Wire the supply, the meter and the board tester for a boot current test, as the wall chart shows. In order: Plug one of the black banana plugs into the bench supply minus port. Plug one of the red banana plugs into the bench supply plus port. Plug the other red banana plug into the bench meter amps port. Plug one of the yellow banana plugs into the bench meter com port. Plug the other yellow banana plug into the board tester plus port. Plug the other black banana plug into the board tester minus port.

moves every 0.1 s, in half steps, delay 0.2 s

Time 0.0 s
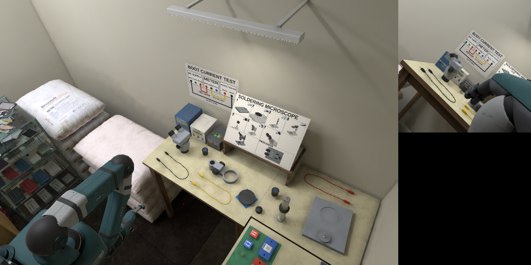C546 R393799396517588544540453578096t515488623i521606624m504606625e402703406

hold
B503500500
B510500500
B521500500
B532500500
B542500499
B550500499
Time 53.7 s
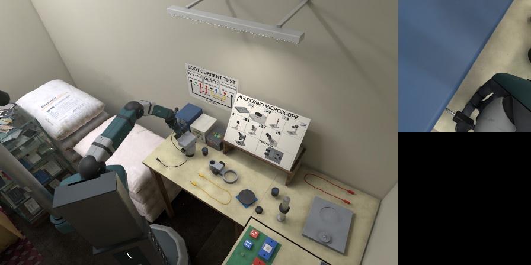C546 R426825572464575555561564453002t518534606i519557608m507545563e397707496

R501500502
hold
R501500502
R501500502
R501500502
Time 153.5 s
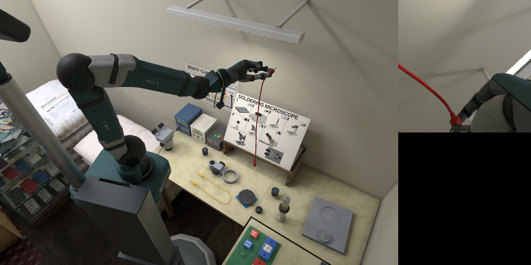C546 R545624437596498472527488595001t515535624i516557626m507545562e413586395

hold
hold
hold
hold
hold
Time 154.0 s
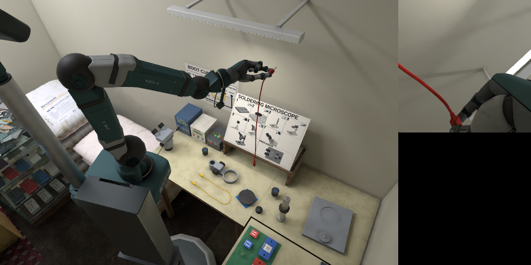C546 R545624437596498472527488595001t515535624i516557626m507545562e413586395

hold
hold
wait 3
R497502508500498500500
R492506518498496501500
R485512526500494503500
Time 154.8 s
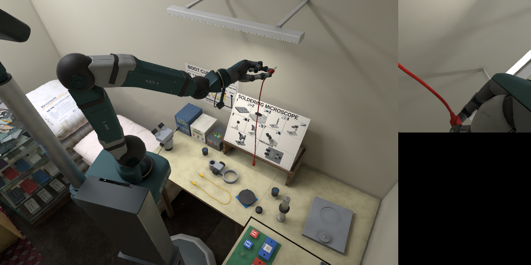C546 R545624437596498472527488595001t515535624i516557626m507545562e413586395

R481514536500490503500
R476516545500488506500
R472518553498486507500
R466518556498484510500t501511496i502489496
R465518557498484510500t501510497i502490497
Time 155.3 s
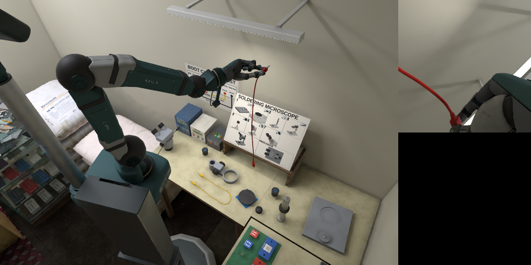C546 R540628446598501480520489597001t515535624i516557626m507545562e412586394

R463518558498484510500t501511496i502488496
R463518558496484511500t501514496i502486495
R465518557496484514500t501516495i502484494
R464516556496484514500t501517494i503482493
R461516555496484514500t502519492i504480491
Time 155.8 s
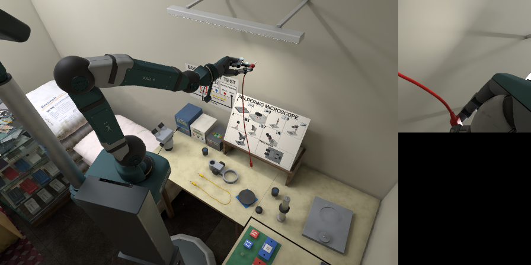C546 R531633461599509493507493599000t515536624i516557626m507545562e412586393

R460516554496484514500t502520492i504479491
R457516554496484517500
R454514554495484518500t503520492
R453512552495486518500
R453512549494486521500
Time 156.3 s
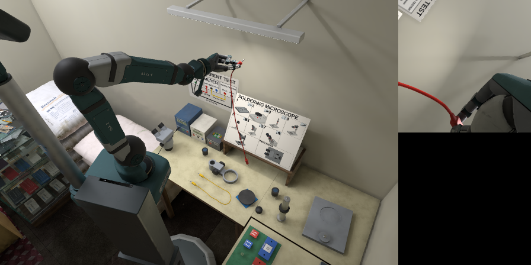C546 R521638475597523506495496600000t514536624i516556626m507545562e412586391

R453510549493488522500
R454508548493488525500
R456506547493490525500
R457506545491492526500
R456506544491492526500
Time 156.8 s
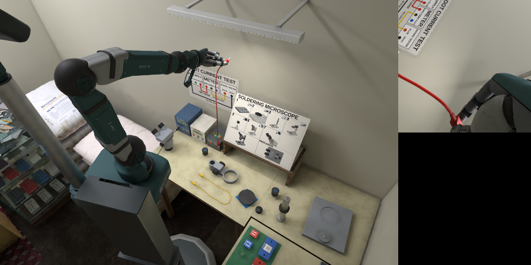C546 R510641487590542514485501599000t514536624i516556626m507545562e413586389

R456506544491494526500
R457506542491496526500
R459504541490498528500
R460504540488498526500
R460504540488498526500
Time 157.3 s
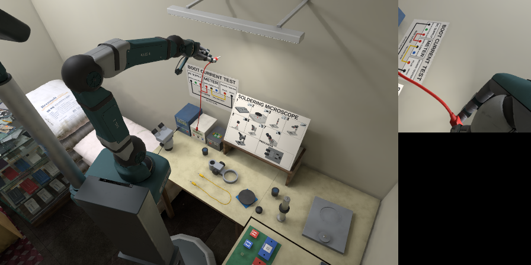C546 R499644498577563514479504598000t515536624i516556626m507545562e417586392

R458504540488500526500t504517494i503483493
R456502538488502526500t503515495i502485494
R455502537489502523500t503513496i502487495
R452502536489504523500t502509498i502491497
R452502536487506525500
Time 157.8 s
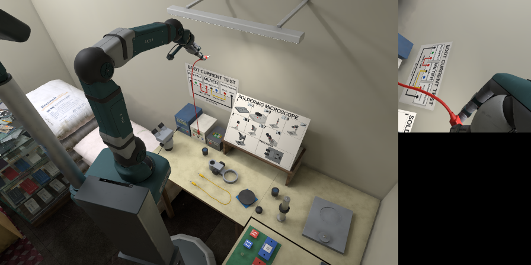C546 R488645507560580505478510597000t516536624i516557626m507545562e422585400

R454502535486506523500t501510496i501490496
R455502534486508523500t501509497i501490497
R457502533484510522500
R458502531484512522500
R458504531486512520500
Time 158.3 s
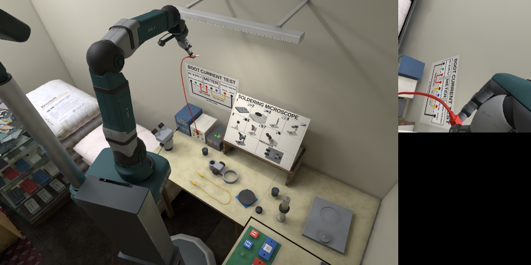C546 R476646516542590491481518596001t516535624i516557626m507545562e427586411

R458504528485514519500
R459502526485514519500t500510497i501489496
R459502523485516516500t500509497i501490496
R462502520486516515500t500510497i501489496
R468500515486516512500t501509497i502491496
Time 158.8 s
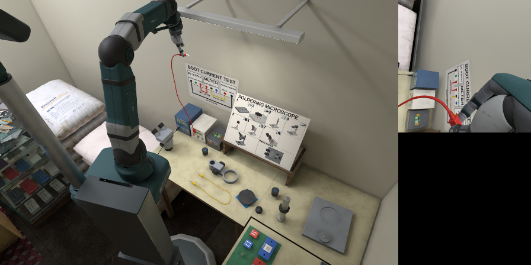C546 R465647522524594474489529595001t516535624i516557626m507545562e430589424

R472500511488514511500i502491497
R481502509492510507500
R487502506494506505500
R491500502497504503500
hold
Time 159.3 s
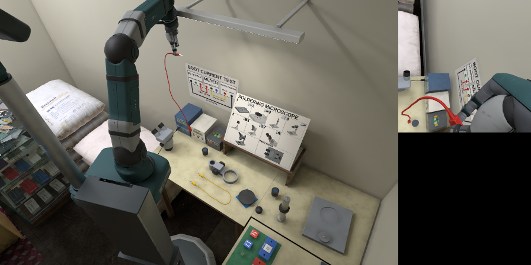C546 R457648525512592463497538592001t516536624i517557626m507545562e431593432

hold
hold
hold
hold
Rt500510497i501487496
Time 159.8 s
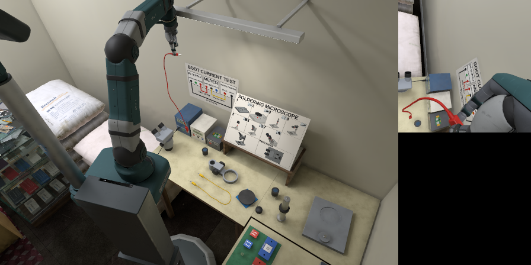C546 R456647525511592462498539592001t516536624i517558626m507545562e431593433

Rt500512496i502485494
Rt501515495i503483493
Rt501513496i503486495
Rt500511497i501488496
Rt501513496i501486495
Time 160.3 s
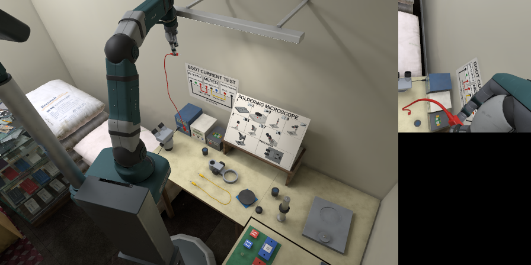C546 R457648525511592462498539592000t516535624i517557626m507545562e431593433

Rt501515495i502484494
Rt501517494i503482493
Rt501515495i503484494
Rt501509497i502490496
hold
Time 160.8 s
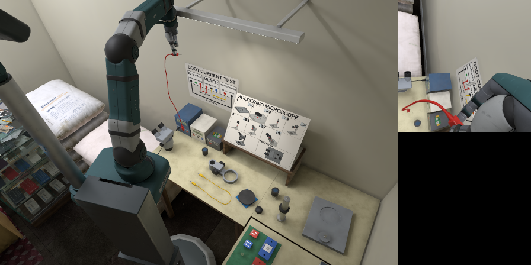C546 R457648525511592462498538592000t516536624i516557626m507545562e431593433

R500500500
Ri501490497
Rt500510497i501489497
Rt500509498i501490497
Rt501511497i502488496
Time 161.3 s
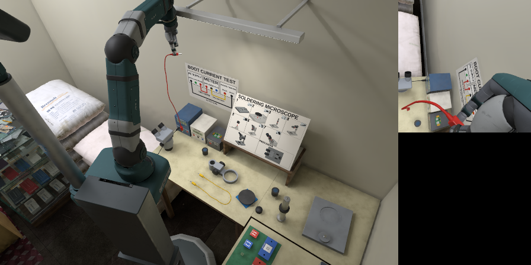C546 R457647525511592462498539592001t516535624i516557626m507545562e431593433

Rt501510497i502489496
hold
Rt501509497i502490496
Rt501512496i502488495
Rt501514495i502486495
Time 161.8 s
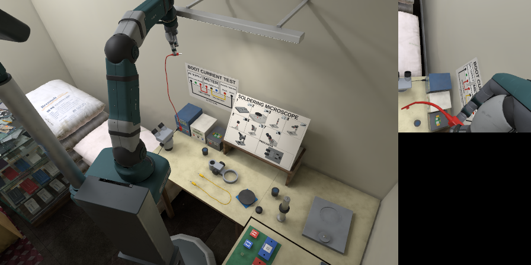C546 R457648525511592462498538592001t516535624i516557626m507545562e431593433

Rt501512496i502488496
Rt501513495i502486495
Rt501515495i503484494
Rt501517494i503482493
Rt501519493i503480491
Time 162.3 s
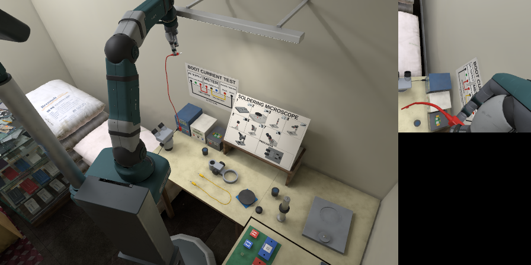C546 R457648525511592462498538592000t516535624i516557626m507545562e431593433

Rt502520493i503479491
hold
Rt502518493i503481492
Rt503520492i504479491
hold
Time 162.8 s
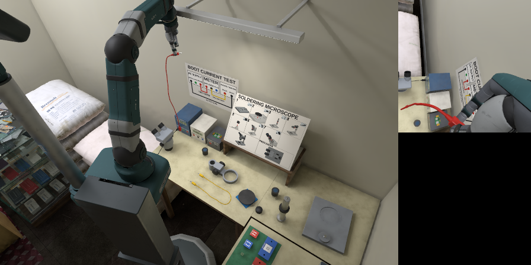C546 R457648525511592462498538592000t515536624i516557625m507545562e431593433

hold
hold
hold
Rt502517494i502481492
Rt501513496i501485495
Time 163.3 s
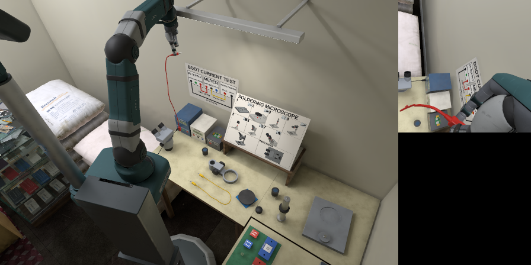C546 R457647525511592462498538592000t516536624i517557626m507545562e431593433

Rt501509497i501489496
hold
Rt501509497i501490496
Rt502511497i502489496
Ri502490497
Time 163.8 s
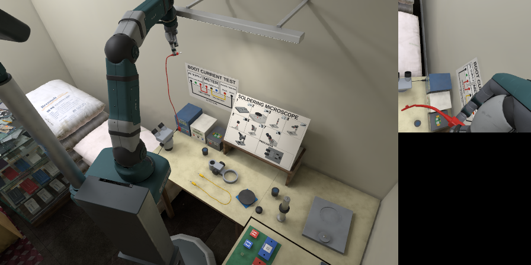C546 R457647525511592462498539592001t515535624i516557626m507545562e431593433

Rt501510497
Rt501512496i502487495
Rt501514495i502484494
Rt501512496i502487495
Rt501514495i502485494
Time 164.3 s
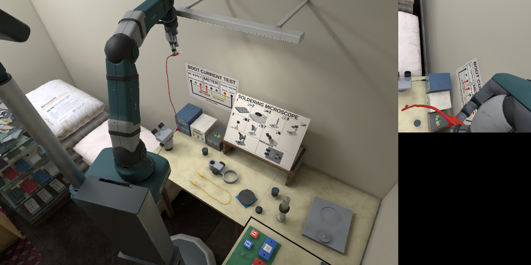C546 R457648525511592462498538592001t516535624i517557626m507545562e431593433

Rt502517494i503483493
Rt502519493i503482492
Rt502521492i504480491
hold
hold
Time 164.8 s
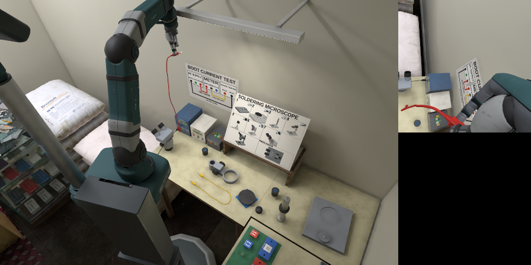C546 R457648525511592462498538592000t516535624i516556625m507545562e431593433

hold
Rt501518493i503482493
Rt502520492i504480491
hold
Rt502518493i504481492
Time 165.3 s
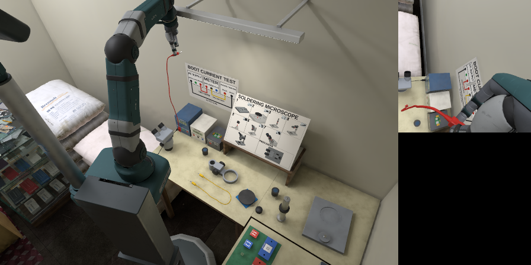C546 R457648525511592462498538592000t516535624i516557625m507545562e431593433

Rt501516494i503483493
Rt500510497i500489496
Rt501508498i497490497
Rt503509498i501491497
Rt503511497i502489496
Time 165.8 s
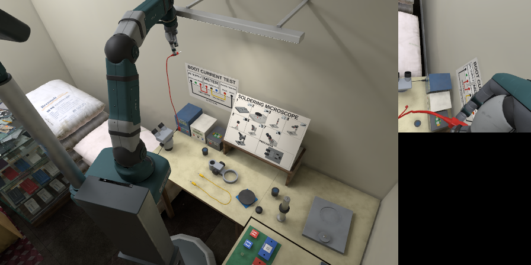C546 R456647525511592462498539592001t514535624i516557626m507545562e431593433

hold
Rt502513496i502488496
R500500503500496500500t501515495i502486495
R497498505499492498500t502517494i503484494
R497498508500486497500
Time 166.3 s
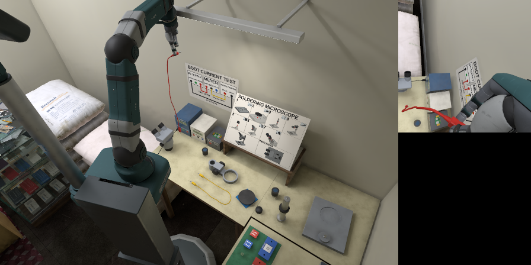C546 R457648525511592462498538592001t516535624i516557626m507545562e431593433

R496498511502482496500
R498498513502476493500t501511496i500487495
R498498513502470490500t501508497i499490496
R498498513502466490500
R498498513502466490500t501510497
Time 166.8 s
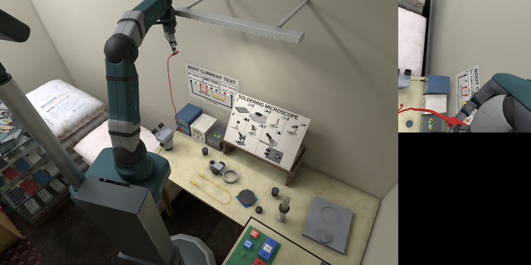C546 R457647527521592467485536592001t516535624i517557626m507545562e431593433

R498498513502468490500i501491497
R498498510501468489500
R498498510502468487500
R495498510502468487500
R494498508502468487500
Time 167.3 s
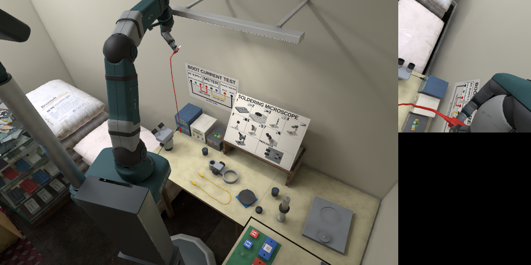C546 R457647531539589478462537584001t516535624i516557626m507545562e430593433

R494500508502468487500
R494500508502468487500
R492498507501468489500
R491496505501468489500
R491498505499468487500
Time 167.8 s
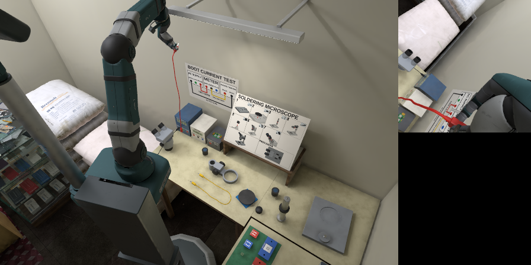C546 R456646534553584494443541571001t516535624i516557626m507545562e429593432

R491498505499468487500
R491500505499468487500
R491500505499468487500
R491498505498468489500
R490496504498468489500
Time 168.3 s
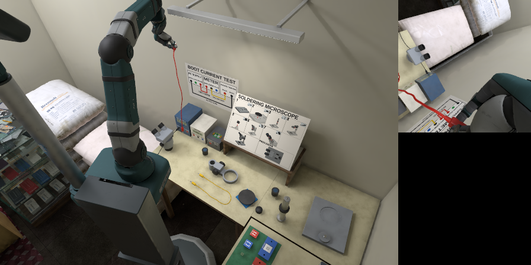C546 R454646536562578511430549552001t516535624i516557626m507545562e427592431

R490498504498468489500
R489498502498468489500
R489498502498468489500
R489500502498468489500
R489500502497468487500
